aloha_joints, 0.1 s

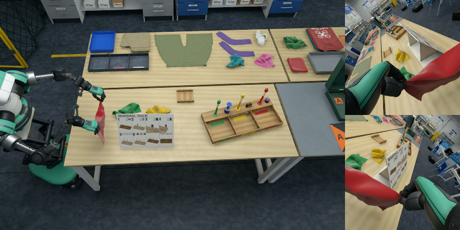R joints 70 30 -36 90 41 -95 35, 618 -181 278, 0 6 -100, 100 -4 0, 0, tips 14 45 123, 21 52 126, 3 46 125, -12 47 122, -28 49 110. L joints 80 23 -52 83 44 -88 43, 630 72 265, 0 -7 -100, -100 4 0, 0, tips 14 -44 122, 19 -56 126, 3 -52 124, -12 -49 122, -28 -50 109. Torso joints 260. Base. Camera 1069 -1027 1725, 5 53 -84, 100 -9 0
[1.388, 0.396, -0.910, 1.446, 0.776, -1.541, 0.746, 0.00, 0.014, -0.044, 0.122, 0.019, -0.056, 0.126, 0.003, -0.052, 0.124, -0.012, -0.049, 0.122, -0.028, -0.050, 0.109, 1.224, 0.532, -0.624, 1.572, 0.709, -1.661, 0.605, 0.00, 0.014, 0.045, 0.123, 0.021, 0.052, 0.126, 0.003, 0.046, 0.125, -0.012, 0.047, 0.122, -0.028, 0.049, 0.110, 0.260, 0.000, 0.000, 0.000]

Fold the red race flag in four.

[1.371, 0.401, -0.948, 1.440, 0.757, -1.510, 0.749, 0.00, 0.020, -0.074, 0.105, 0.020, -0.034, 0.116, 0.004, -0.045, 0.120, -0.012, -0.049, 0.122, -0.027, -0.051, 0.109, 1.216, 0.531, -0.642, 1.564, 0.688, -1.647, 0.597, 0.00, 0.020, 0.077, 0.104, 0.019, 0.028, 0.114, 0.005, 0.037, 0.119, -0.012, 0.048, 0.122, -0.027, 0.049, 0.110, 0.259, 0.000, 0.000, 0.000]
